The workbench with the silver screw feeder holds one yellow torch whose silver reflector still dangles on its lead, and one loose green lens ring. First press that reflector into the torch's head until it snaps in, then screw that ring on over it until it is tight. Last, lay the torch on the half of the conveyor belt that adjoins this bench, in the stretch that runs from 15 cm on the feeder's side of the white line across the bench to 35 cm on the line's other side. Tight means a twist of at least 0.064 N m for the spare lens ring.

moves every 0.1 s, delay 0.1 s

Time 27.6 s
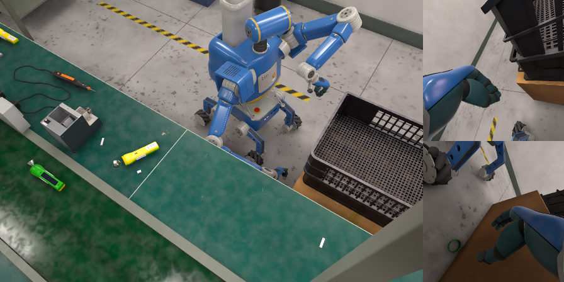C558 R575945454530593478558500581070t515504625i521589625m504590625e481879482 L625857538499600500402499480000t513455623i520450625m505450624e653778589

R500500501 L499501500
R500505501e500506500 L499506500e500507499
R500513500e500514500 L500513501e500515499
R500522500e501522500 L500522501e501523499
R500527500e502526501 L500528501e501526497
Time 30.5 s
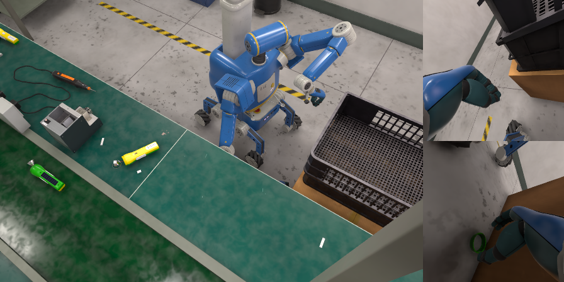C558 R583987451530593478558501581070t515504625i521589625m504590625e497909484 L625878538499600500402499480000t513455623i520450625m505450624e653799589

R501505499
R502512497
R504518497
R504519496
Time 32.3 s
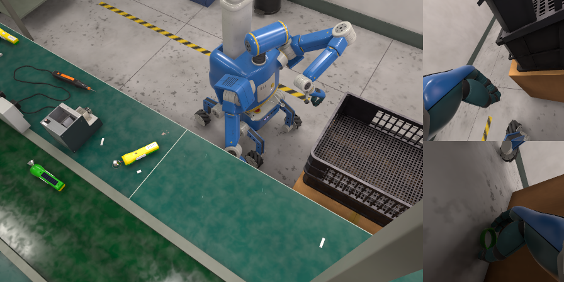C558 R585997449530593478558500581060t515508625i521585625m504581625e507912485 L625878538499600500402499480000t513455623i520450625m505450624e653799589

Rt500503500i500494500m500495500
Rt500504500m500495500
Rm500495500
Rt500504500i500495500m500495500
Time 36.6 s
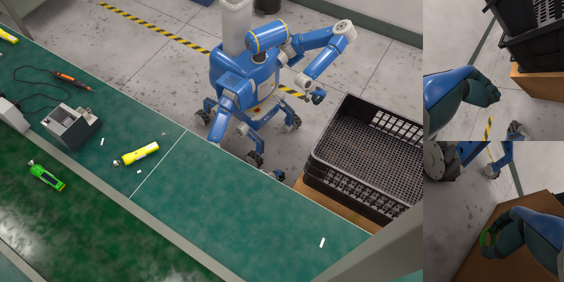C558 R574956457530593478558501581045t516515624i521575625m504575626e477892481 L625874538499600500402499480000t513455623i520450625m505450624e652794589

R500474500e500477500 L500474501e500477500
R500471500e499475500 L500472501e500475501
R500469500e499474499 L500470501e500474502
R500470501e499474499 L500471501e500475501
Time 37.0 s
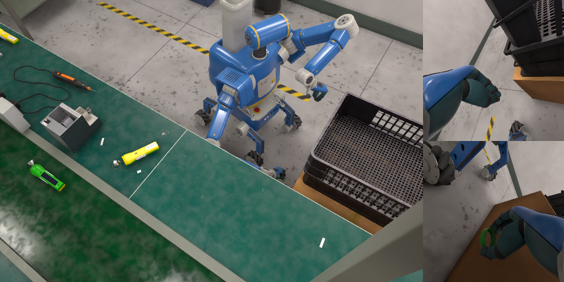C558 R574947457530593478558501581045t515515624i521575625m504575626e477882481 L625864538499600500402499480000t513455623i520450625m505450624e652784590

R500474501e500476500 L500474501e500476500
R500474501e500476500 L500474501e500476500
R500474500e500476500 L500475501e500476500
R500474500e500476500 L500475501e500477500
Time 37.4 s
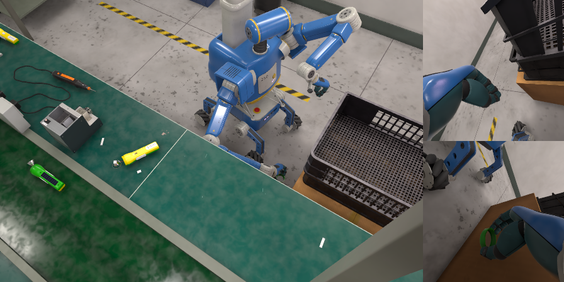C558 R574936457530593478558501581045t515515624i521575625m504575626e477873481 L625854538499600500402499481000t513455623i520450625m505450624e652775590

R500476500e501477500 L500476501e500477499
R500476500e501477500 L500476501e500477499
R500476501e501477501 L500476501e500477499
R500474501e500476500 L500475501e500476499
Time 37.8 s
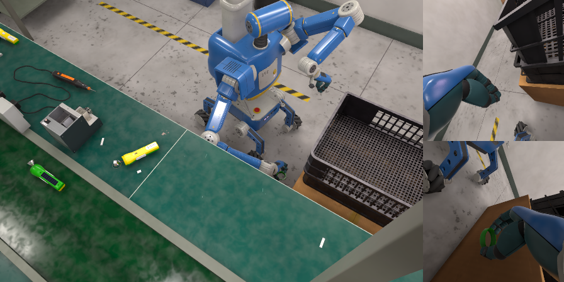C558 R574928457530593478558501581045t515515624i521575625m504575626e477864481 L625846538499600500402499480000t513455623i520450625m505450624e652766590

R500475501e500477500 L500475501e500477499
R500475500e500477500 L500476501e500477499
R500474500e500477500 L500475501e500476499
R500474500e500476500 L500475501e500476499
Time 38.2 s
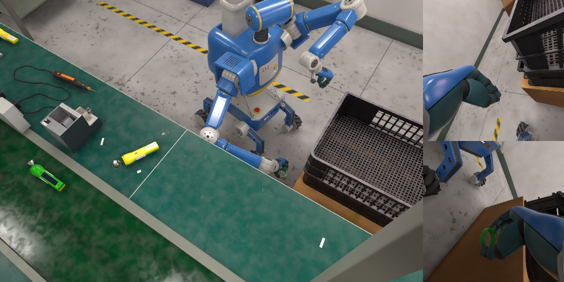C558 R574919457530593478558501581045t515515624i521575625m504575626e477855481 L625837538499600500402499480000t513455623i520450625m505450624e652757590

R500473501e500475500 L499473501e500476500
R500474501e500476500 L500474501e500476499
R500475501e501476500 L500475501e500476499
R500474500e501476500 L500475501e500476499
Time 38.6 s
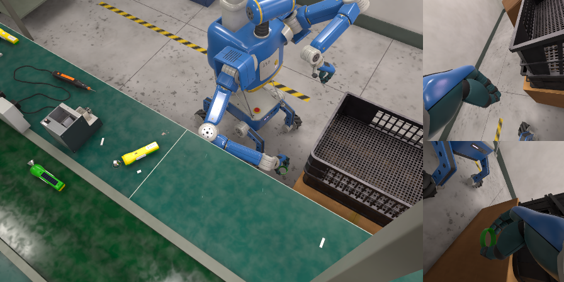C558 R574909457530593478558501581045t515515624i521575625m504575626e477846481 L625827538499600500402499480000t513455623i520450625m505450624e652748590

R500474500e500476500 L500475501e500476499
R500473500e500476500 L500474501e500476500
R500475501e500476500 L500475501e500477500
R500476501e500477500 L500475501e500477499
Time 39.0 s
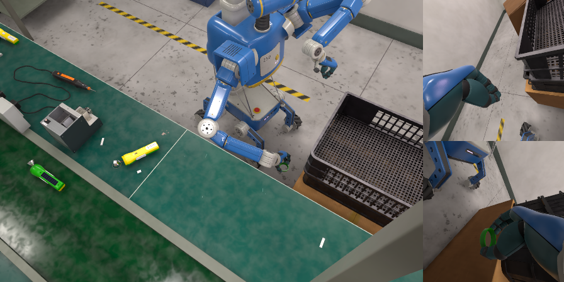C558 R574900457530593478558501581045t515515624i521575625m504575626e477837481 L625818538499600500402499481000t513455623i520450625m505450624e652739590

R500475501e500476500 L500475501e500477499
R500475501e501477500 L500476501e500477499
R500475501e500477500 L500476501e500477499
R500474501t501520497m500486496e500477500 L500475501e500476500
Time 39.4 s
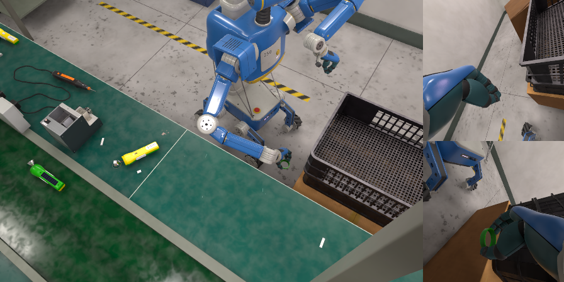C558 R574891457530593478558501581045t515515624i521575625m504575626e477828481 L625809538499600500402499480000t513455623i520450625m505450624e652730590

R500474500e500477500 L500475501e500477500
R500476500e501478500 L500477501e500478499
R500476500e501477500 L500476501e500478499
R500476501e501477500 L500476501e500477499
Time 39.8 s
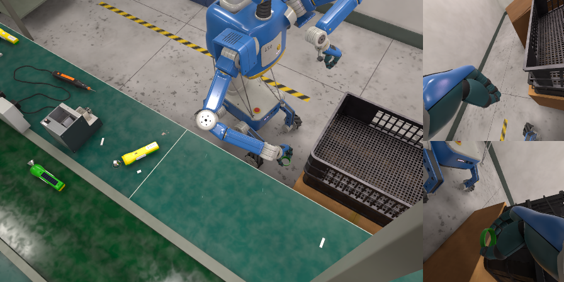C558 R574882457530593478558501581045t516515624i521575625m504575626e477819481 L625800538499600500402499480000t513455623i520450625m505450624e652721590

R500474501e500476500 L500474502e500477500
R500475501e500477500 L500475502e500477500
R500475501e500477500 L500476501e500477500
R500477501e501478500 L500477501e500478499
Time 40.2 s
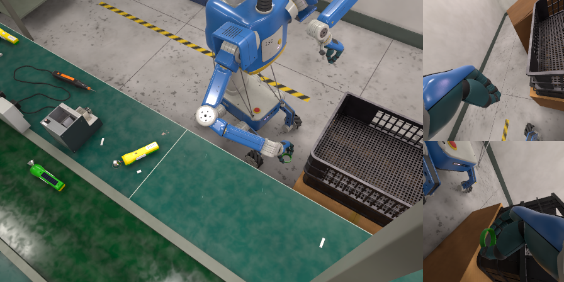C558 R574873457530593478558501581045t516515624i521575625m504574626e477810481 L625791538499600500402499480000t513455623i520450625m505450624e652712590

R500475501e501477500 L500476501e500477499
R500477501e501477501 L499477502e501478498
R500479501e502478501 L500480501e501478497
R500483501e502481501 L500483501e501481497
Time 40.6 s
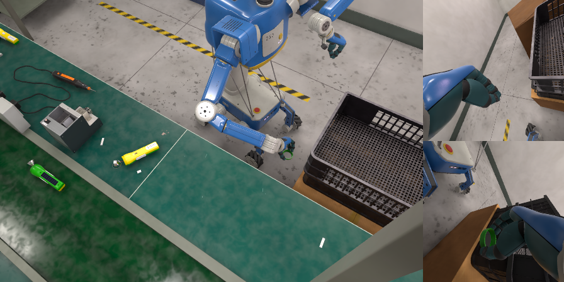C558 R574865457530593478558501581045t516515624i521575625m504574626e477801481 L624783538499600500402499480000t513455623i520450625m505450624e653703589

R500486500e501486501 L500487501e500486498
R500490501e501492500 L500490501e500492499
R500493501 L500494501
hold
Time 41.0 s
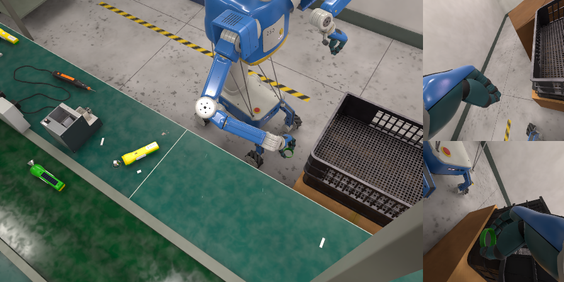C558 R574861457530593478558501581045t516515624i521575625m504574626e478797481 L625779538499600500402499481000t513455623i520450625m505450624e653699589

hold
hold
R500497500 L500497501
R500492500e500494500 L500492502e500494500
R500484501e501486500 L500484502e500486499
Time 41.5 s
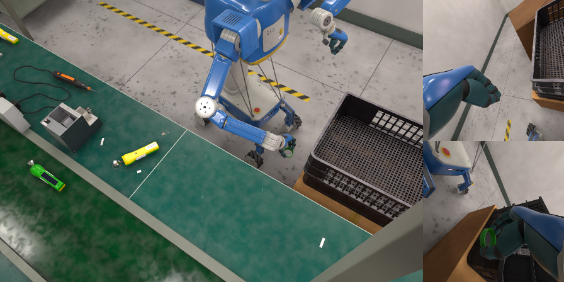C558 R574860457530593478558501581045t516515624i521575625m504574626e477797481 L625778538499600501402499480000t513455623i520450625m505450624e653699589

R500475501e500477500 L500476502e500478500
R500469502e499474499 L499470501e499474501
R500470501e499475499 L500471501e499475501
R500472501e500476499 L500472501e500476501
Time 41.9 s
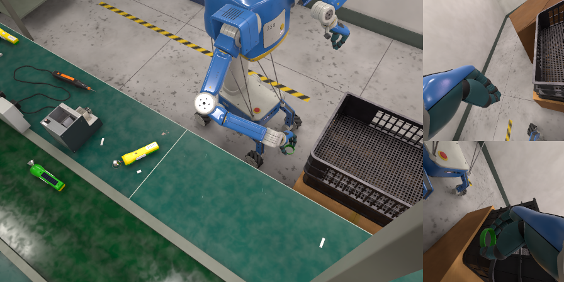C558 R574850457530593478558501581045t516515624i521575625m504574626e477788481 L624768538499600500402499481000t513455623i520450625m505450624e652690590

R500474500e500476500 L500474502e500477500
R500475501e501477500 L500476502e500477499
R500477501e501478501 L500478502e500478498
R500483501e502481502 L500483501e501480496
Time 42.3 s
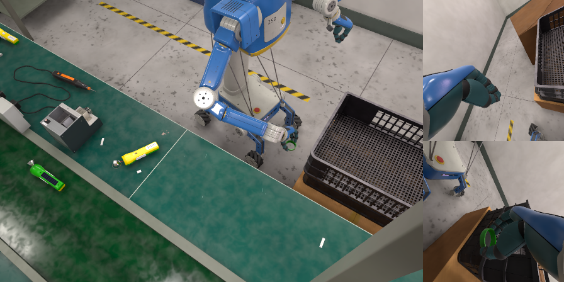C558 R574841457530593478558501581045t516515624i521575625m504574626e477779481 L625759538499600500402499480000t513455623i520450625m505450624e652681590

hold
R500496501
hold
hold
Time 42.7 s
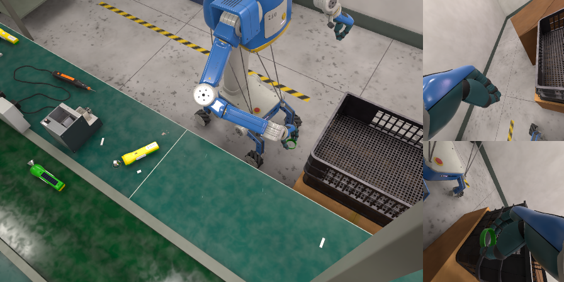C558 R574839457530593478558501581045t516515624i521575625m504574626e478776481 L625757538499600501402499481000t513455623i520450625m505450624e653678589

Rt499520496
hold
R500494502502501500500 L502499499498499503500t503491496i500507497m500500499
R501487503505503500500 L505501496494496508500t502512502i501487502m499487502
R503477505509504501500 L509503492489493515500t502531502i501467501m499468502
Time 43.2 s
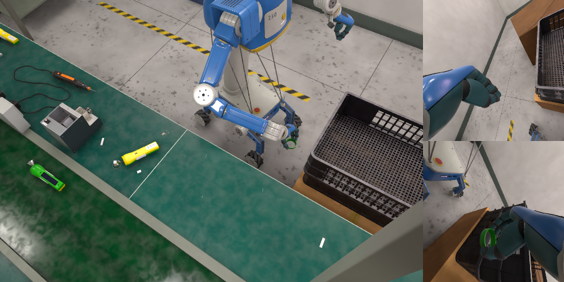C558 R574838457530593479559499581045t515515624i521575625m504575626e477776481 L625757537497600499402497480000t513455623i521449625m505449624e654679591

R504469507513506501500 L512505489485490520500t502538502i502463500m499464501
R505460509518508501500 L514507487483489524500t500532500i500473499m500474499
R505454512522510502500 L515508486482488525500t500517499i499487498m500487498
R506449512525510502500 L515508485482488525500
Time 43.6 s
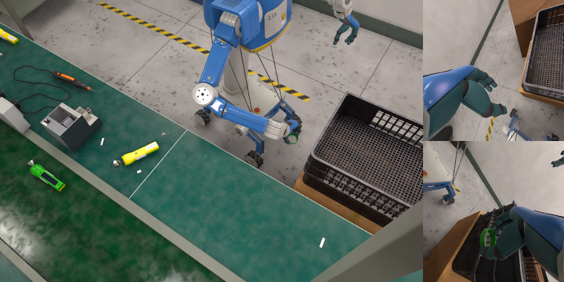C558 R576827460528596494566485574045t515515624i521575625m504575626e477773479 L628760532471594480410466471064t515492625i522413626m504413626e663687604

R506448512526510502500 L515508485482488525500m500498500
R506448511526511501500e500491494 L515509485482488525500
R505450511525511501500 L515509486482488525500
R507453512525511502500 L513508487483489523500e506523527
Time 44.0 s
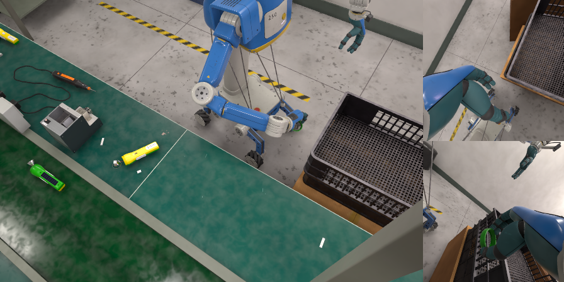C558 R578808465528593522575464555045t515515624i521575625m504574626e477770477 L633762524448573455432433469071t515496624i521410625m504410625e668698617

R509456514525511502500 L512507489485490520500e504519522
R513461516526511502500 L508505492488492515500
R514466517526511501500 L506504494492495511500
R516471518526511501500 L502502497495497506500
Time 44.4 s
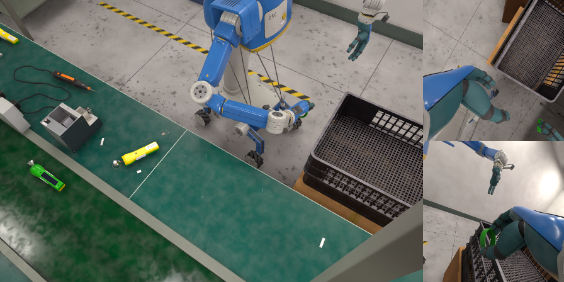C558 R582792471532582548582451529045t515515624i521575625m504574626e477770477 L637764519439549437455414476071t515496624i521410625m504410625e669704624

R517475518525511501500
R520479521525511501500
R522483523525511501500
R524487524525511502500t501520497m501486495e504513507
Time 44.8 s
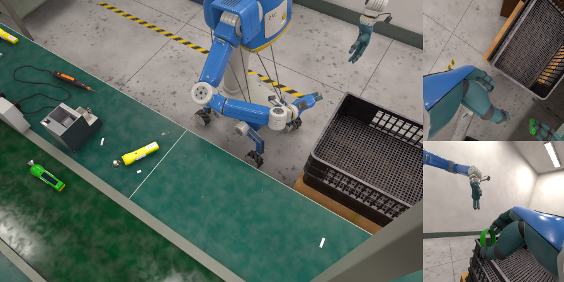C558 R590782478540563567585447500045t515515624i521575625m504574626e478774480 L637765518439545435459412477071t515496624i521410625m504410625e669705625

R526490524525511502500e506514508
R527493524525511501500e507516509
R528494525525511501500
R527495525525511501500
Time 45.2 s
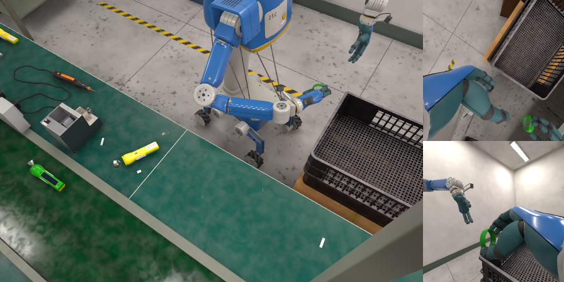C558 R601778487550539577583453471043t515515624i521575625m504572625e480780483 L637765518439545435459412477071t515496624i521410625m504410625e669705625

R527494526525511502500
R527494527525512502500i499492499m501490497
R527494528525512502500
R525494526523511501500
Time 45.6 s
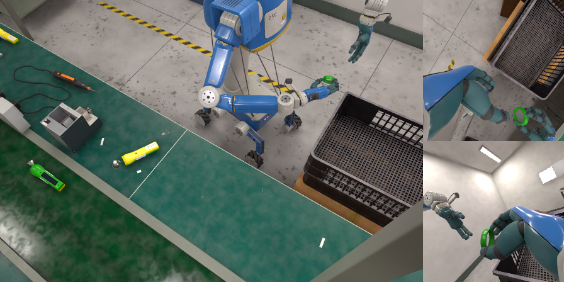C558 R612776496561514578577468445043t515516624i521575625m504572625e484786486 L637765518439545435459412477071t515496624i521410625m504410625e669705625

R522495523520509501500
R518495518516507501500
R513497514513506501500
R508497509508504500500
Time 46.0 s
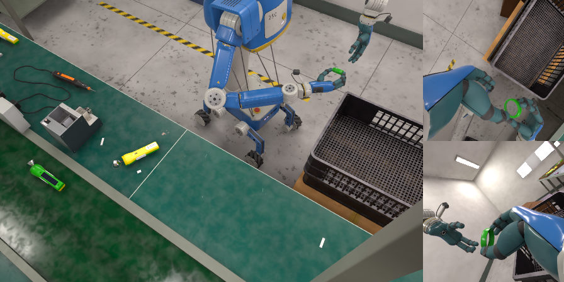C558 R621774503569495572571484431043t515516624i521576625m504572625e490789487 L637765518439545435459412477071t515496624i521410625m504410625e669705624

hold
hold
hold
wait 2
L499498500
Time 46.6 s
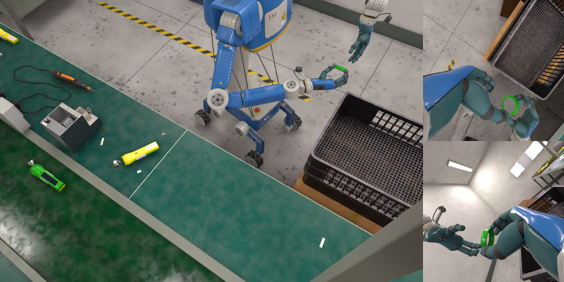C558 R623773505571491570569488428043t515516624i521575625m504573625e491790488 L637765518439545435459412477071t515496624i521410625m504410625e669705625

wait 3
L493500496502498497500
L487502491504497494500
Rt502519497m501489496 L482503486506495491500
L481504484507495490500
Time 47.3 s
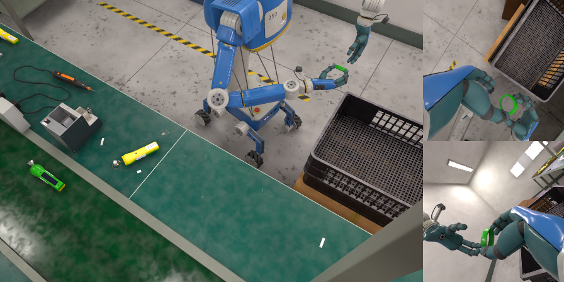C558 R623773505571491570569488428043t515516624i521575625m504573625e491790488 L634766516444552435454415472071t515496624i521410625m504410625e669703618

L483503486506495491500
L487503490504496493500
L493501495502497496500
hold
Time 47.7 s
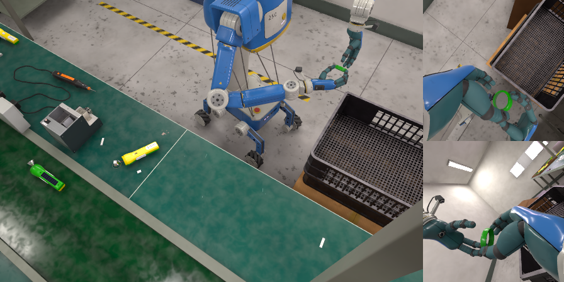C558 R622773504571491570569488428043t516516624i521575625m504573625e491790488 L629768511453560436448422465071t515496624i521410625m504410625e668700607

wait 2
L499499501
hold
L498501499501501500500
L497502497
